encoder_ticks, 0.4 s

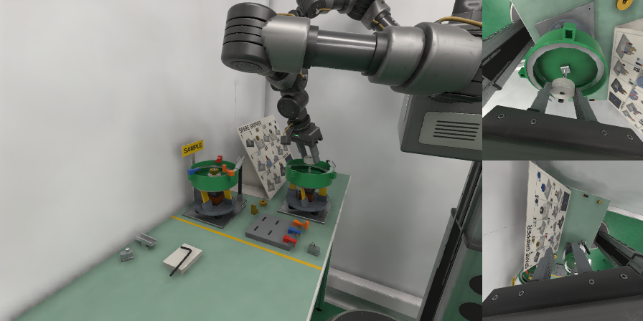R joints 138 16 -123 90 -74 46 37, 531 -181 442, 0 0 -100, -87 -50 0, 36. L joints 99 26 -107 125 -48 8 -108, 370 52 192, -22 -42 -88, 89 -46 0, 42. Torso joints 828. Base. Camera 179 844 442, 47 -82 -32, -86 -51 1
3620,2226,645,3072,1211,2570,2471,36,3171,2342,828,3466,1502,2144,817,42,828,0,0,2048

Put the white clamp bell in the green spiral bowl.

3620,2227,645,3072,1211,2570,2471,36,3165,2339,826,3463,1503,2138,811,32,828,0,0,2048
